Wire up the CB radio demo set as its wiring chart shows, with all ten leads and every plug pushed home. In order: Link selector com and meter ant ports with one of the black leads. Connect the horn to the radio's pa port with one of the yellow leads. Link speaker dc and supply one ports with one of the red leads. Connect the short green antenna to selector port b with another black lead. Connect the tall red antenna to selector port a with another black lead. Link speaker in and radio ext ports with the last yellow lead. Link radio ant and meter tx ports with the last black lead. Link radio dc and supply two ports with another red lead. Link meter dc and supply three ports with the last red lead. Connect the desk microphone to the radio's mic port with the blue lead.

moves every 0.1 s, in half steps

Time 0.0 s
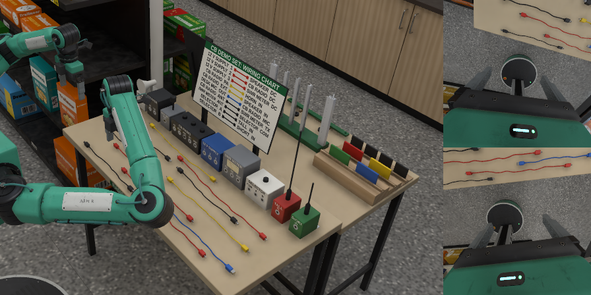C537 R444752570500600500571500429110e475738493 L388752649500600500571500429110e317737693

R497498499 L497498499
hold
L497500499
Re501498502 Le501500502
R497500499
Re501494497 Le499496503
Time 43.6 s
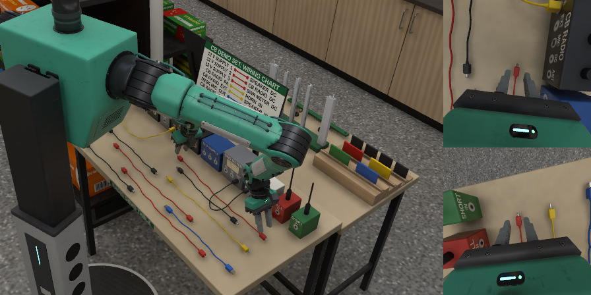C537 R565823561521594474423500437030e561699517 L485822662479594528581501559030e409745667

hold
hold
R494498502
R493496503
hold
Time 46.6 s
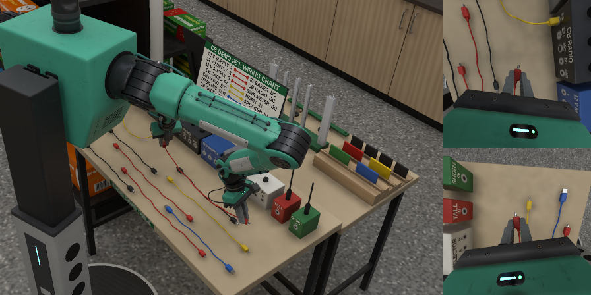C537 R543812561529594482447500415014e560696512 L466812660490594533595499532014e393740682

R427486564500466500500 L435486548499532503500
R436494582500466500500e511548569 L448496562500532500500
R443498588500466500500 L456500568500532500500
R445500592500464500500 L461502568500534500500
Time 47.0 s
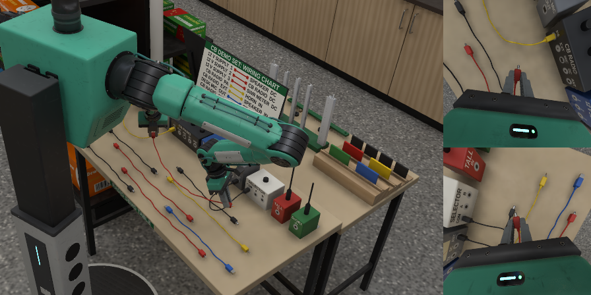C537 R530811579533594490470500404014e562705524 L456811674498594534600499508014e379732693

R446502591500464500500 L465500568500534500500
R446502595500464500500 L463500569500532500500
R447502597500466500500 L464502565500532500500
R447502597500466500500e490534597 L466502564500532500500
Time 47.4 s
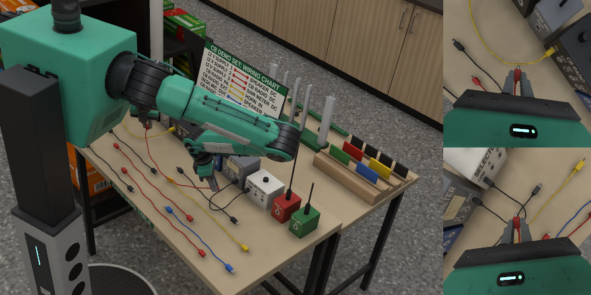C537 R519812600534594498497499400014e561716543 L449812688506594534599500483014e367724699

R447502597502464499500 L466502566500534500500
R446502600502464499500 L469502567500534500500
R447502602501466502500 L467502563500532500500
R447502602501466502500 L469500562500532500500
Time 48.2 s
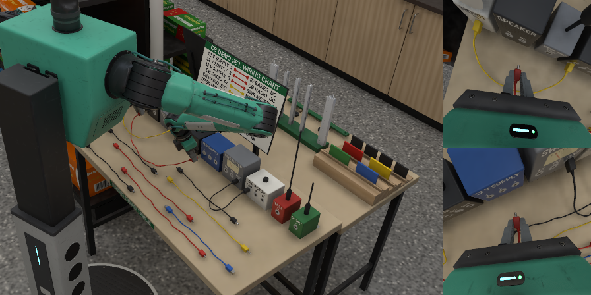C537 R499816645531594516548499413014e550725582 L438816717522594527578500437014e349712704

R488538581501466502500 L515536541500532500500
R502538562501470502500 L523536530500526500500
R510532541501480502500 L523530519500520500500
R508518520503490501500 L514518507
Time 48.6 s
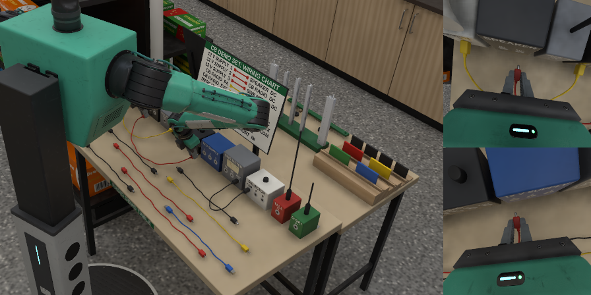C537 R499824658526594521564500423014e545726591 L443824724526594522565500424014e355714704

R504506505502496499500 L505506502502504499500
hold
hold
hold
L499498498
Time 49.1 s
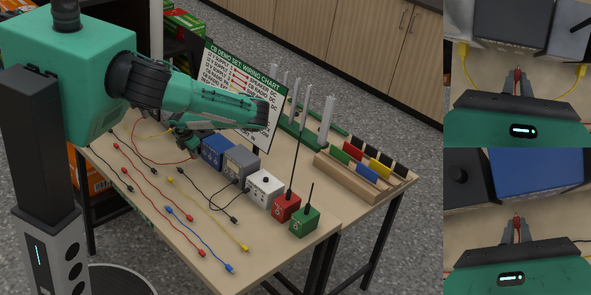C537 R499825658526594522565500424014e545726591 L443824724527594523565500424014e356714703

R501498497
R501498497 L500498496
hold
hold
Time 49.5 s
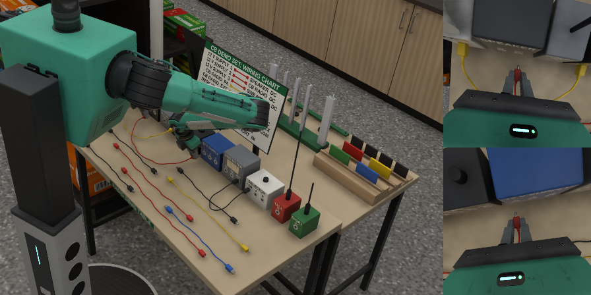C537 R500825658526594522565500424014e545726591 L443824723527594523565500424014e356714703

hold
R512498504 L507498512
R525496507 L516498524
R526496511 L521498524
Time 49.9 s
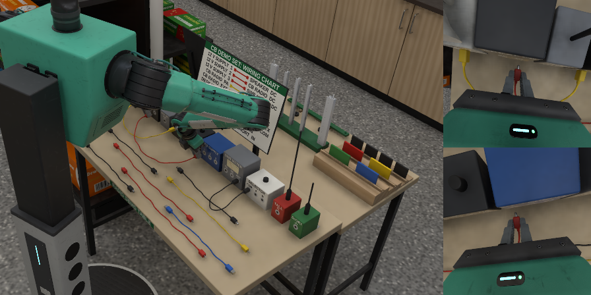C537 R503824659526594522564500424014e545726591 L445824727526594522565500424014e358714703

R520498511 L518498517
R515498511 L516496513
R513498512 L513496512500500500500
R518498512500500500500 L517498515
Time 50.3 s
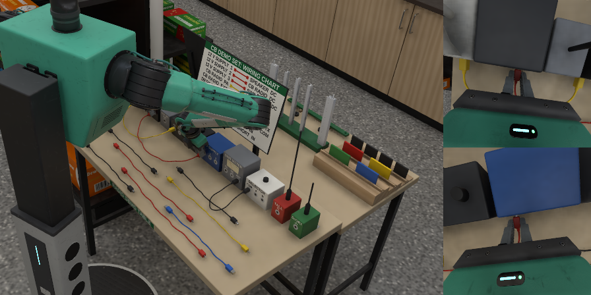C537 R505825661525594522565500424014e546725591 L448824729526594521565500424014e362715703

R521498515 L520498518
R521498515 L519498516
L513498512
R505498502 L504498505
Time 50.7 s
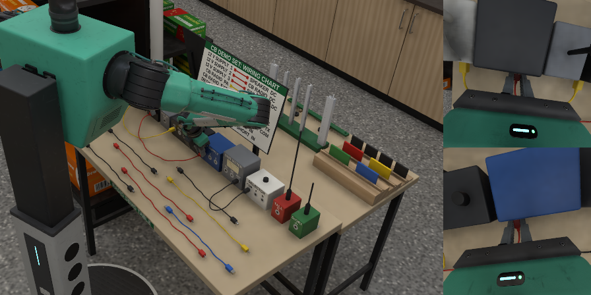C537 R507824662525595521565500424014e546724591 L449824730525595521565500424014e364715703

R498498496 L497500499
R495498493 L497498497
L497498497
hold
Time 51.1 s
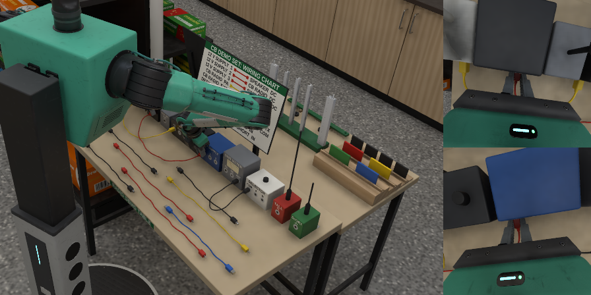C537 R507825662526594522565500424014e546724591 L449824730526594522565500424014e363714704

hold
R498496494500500500514 L499498498500500500514
R498496494500500500511 L499498498500500500511
L498498496
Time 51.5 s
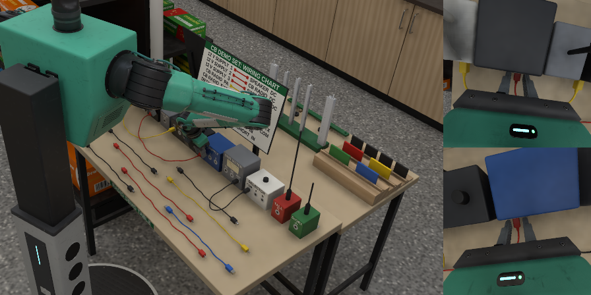C537 R506824662526594522565500424025e546724591 L449824730526594522565500424025e362714703

hold
R497486497 L497486497
R493462494 L494460496
R489448489500506500500 L488446487500494500500
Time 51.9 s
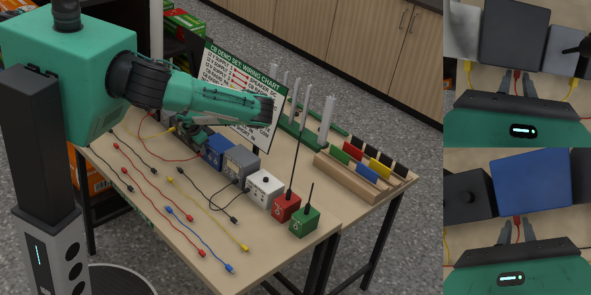C537 R506821661526594522565500424025e547723590 L448821730526594522565500424025e360712704

R479452480500514500500 L478450479500486500500
R465466473499522498500 L470464469500478500500
R453478465499530498500 L457478459500470500500
R445488460500536500500 L451490453500464500500
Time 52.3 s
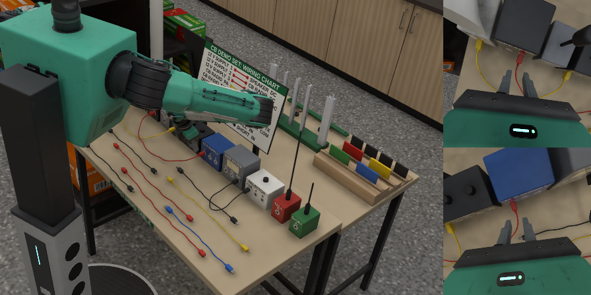C537 R497813655530594517549500413025e547723591 L441812722522594527578500438025e352709705

R443496456500536500500 L448498452500464500500
R443500456500536500500 L448502452501464502500
R441502457500536500500 L448502452501464502500
R442502459500536500504 L450502451500464500504
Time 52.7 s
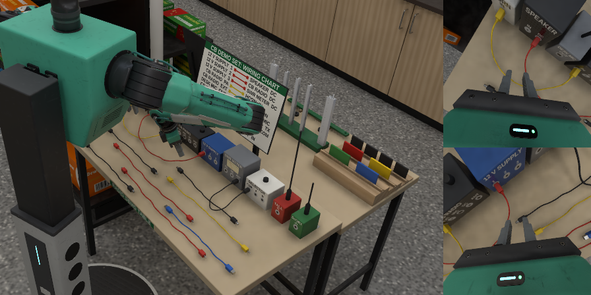C537 R485813646533594508523500403025e541731592 L429813712513594532592500461026e344712703

R442502459500536500500 L447504450500464500500
R444502458500536500500 L448502452500464500500
R445502455500536500500 L448502452500464500500
R445502455500536500500e467526514 L448502452500464500500e478512489
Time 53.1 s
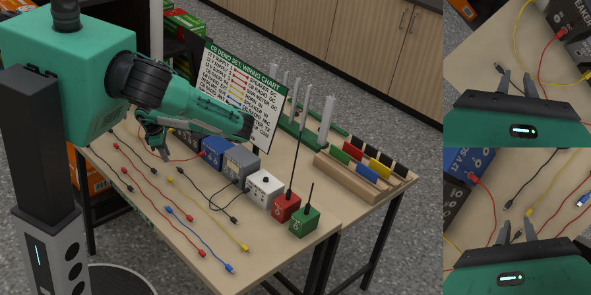C537 R472813637534594499496500400029e534740593 L418813702504594534599500488029e336716700

R444504458500536500500e469510530 L449502454500464500500
R447502459500536500500e472498537 L449502454500464500500
R446502457498536501500e472500533 L449502454501464502500
R446502457498536501500e469516515 L449504454501464502500
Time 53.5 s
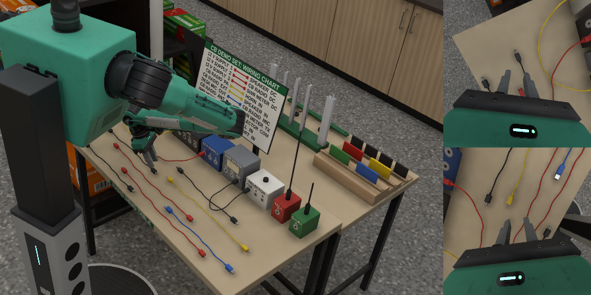C537 R460814628532594489469500405029e527741599 L407814692495594534599500515029e331719697

R448506457500536500500e470520510 L449506454500464500500
R450510456500536500500e470518510 L451508453500464500500
R448516458500536500500 L451514453498464501500
R451520459500536500500 L453520459500464500500
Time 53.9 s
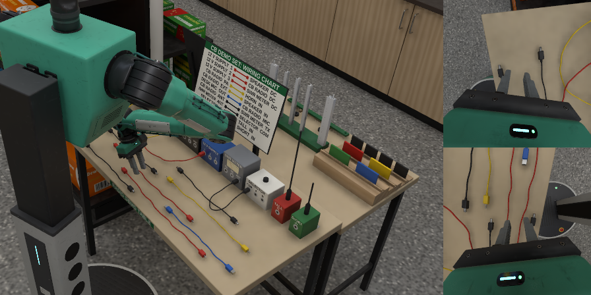C537 R450816620529594482447500415029e520746600 L397816684487594531592500539029e325723693

R456524462500536500500 L457524464500464500500
R466524469500534500500 L466522469501466502500
R473522476500532500500 L474520474501468502500
R483514485501522502500 L484514483500478500500
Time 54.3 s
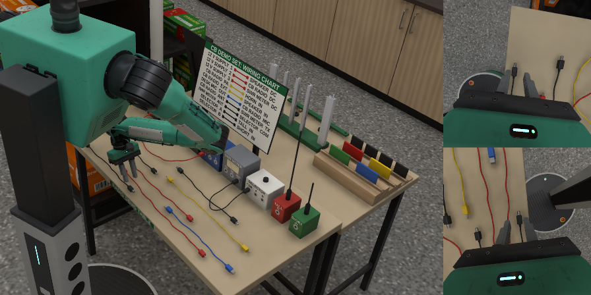C537 R442822614524594475427500431029e515754595 L389822678479594527579500561029e322728689

R493506492501510502500 L493506492500490500500
hold
R501498497 L501498497500500500500
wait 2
R502522499500502500497 L501520497500498500497
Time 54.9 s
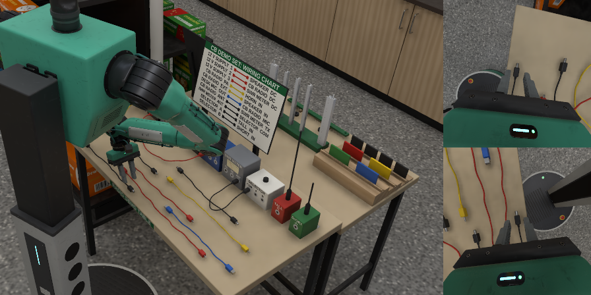C537 R441822613522594474424500435029e514755594 L388823677478594526576500564029e322728688

R502542499502504499500 L501542497500498500507
R501546497 L500544496
R499536498 L500536496
R499520498500500500500 L501520497
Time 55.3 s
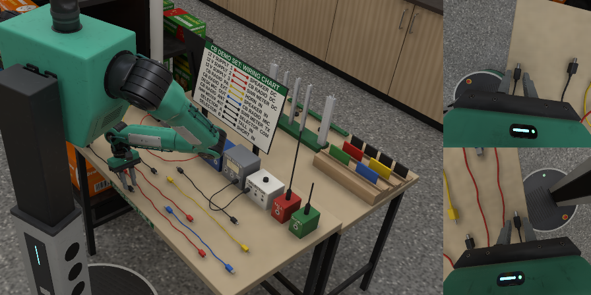C537 R442831613522594474423500436026e512757592 L388831677478594526576500565026e324733687

hold
hold
R501498497500500500474 L499498498500500500474
hold
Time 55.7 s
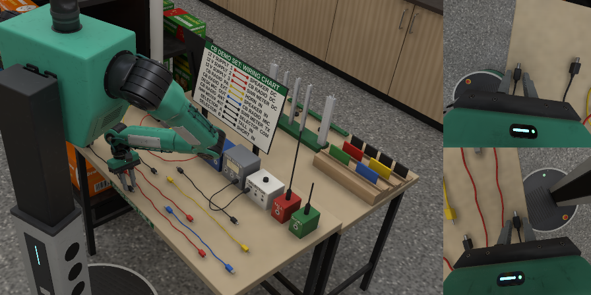C537 R442832613522594474423500436014e512757592 L388832677478594526576500565025e324733687

hold
hold
R501496497 L501494497
R501484497 L501482497
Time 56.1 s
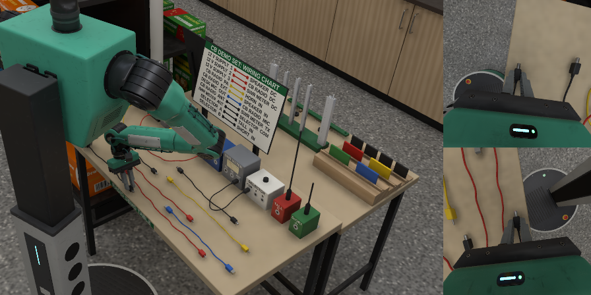C537 R442832613522594474423500436014e512757592 L388832677478594526576500565014e324733687

R501470497500498500500 L501466497
R503456497500488500500 L501454497500508500500
R507448495500478500500 L507448497500516500500
R522446495500470500500e529456540 L522446495500522500500
